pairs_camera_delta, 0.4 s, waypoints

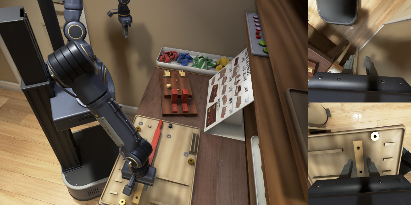R -54 310 816, -3 72 70, -97 -20 16, 38. L -181 -428 1378, -3 72 70, -39 -65 65, 30. Base. Camera 1601, 3 -71 -70

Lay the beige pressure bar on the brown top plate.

R: position x=+1 y=+17 z=+20 rotation rx=+0.1 ry=+0.0 rz=+0.1 | L: rotation rx=-0.1 ry=+0.0 rz=+0.0 | base forward=+0 left=+0 turn_left=+0.0
